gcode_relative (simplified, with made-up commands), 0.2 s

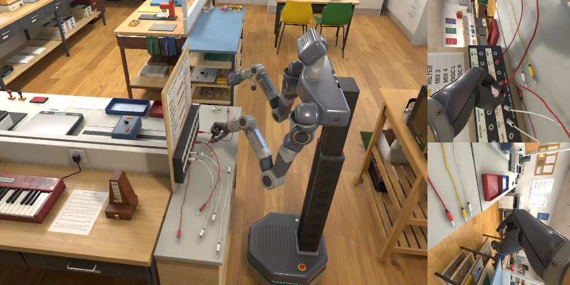R 426 -567 191, 23 -67 -71, 95 32 0, 12, tips 15 28 125, 15 66 125, 6 43 74, -10 40 66, -21 39 60. L 487 -20 146, 63 32 -71, -45 89 0, 1, tips 12 -36 124, 17 -59 125, 7 -45 63, -10 -42 56, -22 -42 51. Base. Camera 316 1390 1222, 9 -79 -61, -99 -11 -1

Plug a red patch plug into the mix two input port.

T1 G91 G1 X0.0 Y0.0 Z0.0 A0.0 B0.0 C0.0 S12.0
T2 G91 G1 X11.1 Y13.8 Z0.9 A0.2 B0.3 C-8.3 S0.1
T2 M100 (thumb) 0.0 -3.4 -1.1
T2 M100 (index) 0.3 4.1 -2.0
